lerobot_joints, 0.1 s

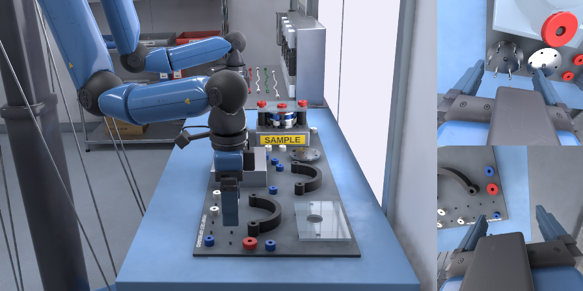R joints 30 14 89 0 -104 -30, 463 -438 132, 0 0 -100, 0 -100 0, 94. L joints 9 4 98 1 -101 -10, 454 275 102, 0 -1 -100, -2 -100 1, 94. Torso joints 845. Base. Camera 509 -1213 560, -8 93 -37, 100 6 -5
{"right_j1.pos": 30.2, "right_j2.pos": 14.4, "right_j3.pos": 89.1, "right_j4.pos": 0.0, "right_j5.pos": -103.5, "right_j6.pos": -30.2, "right_grip.pos": 100, "left_j1.pos": 9.4, "left_j2.pos": 3.7, "left_j3.pos": 97.6, "left_j4.pos": 0.5, "left_j5.pos": -101.4, "left_j6.pos": -10.2, "left_grip.pos": 100, "t1.pos": 845.0, "forward.pos": 0.0, "left.pos": 0.0, "turn_left.pos": 0.0}

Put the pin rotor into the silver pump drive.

{"right_j1.pos": 30.2, "right_j2.pos": 14.5, "right_j3.pos": 89.0, "right_j4.pos": 0.0, "right_j5.pos": -103.5, "right_j6.pos": -30.2, "right_grip.pos": 100, "left_j1.pos": 10.1, "left_j2.pos": 3.0, "left_j3.pos": 96.7, "left_j4.pos": 0.2, "left_j5.pos": -99.7, "left_j6.pos": -11.0, "left_grip.pos": 100, "t1.pos": 845.0, "forward.pos": 0.1, "left.pos": -0.2, "turn_left.pos": 0.0}
